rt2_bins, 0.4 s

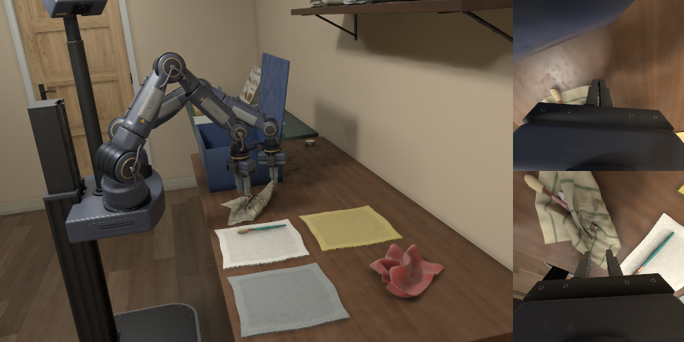R 465 -111 96, 0 0 -100, 56 -83 0, 28. L 623 69 47, 0 -1 -100, 92 -40 1, 2. Base. Camera 247 -1635 711, 17 93 -33, 98 -20 -8

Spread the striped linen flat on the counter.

0 130 132 129 128 128 133 190 128 128 128 128 128 128 251 128 128 128
